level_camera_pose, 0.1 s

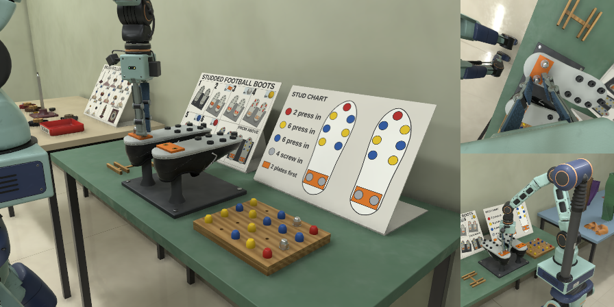R -227 233 992, 0 100 0, 14 0 99, 25. Base. Camera 404, 0 30 95, 100 0 0
R443558498500600500514500599025 B500500500

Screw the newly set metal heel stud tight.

R443558498500600501468499595025
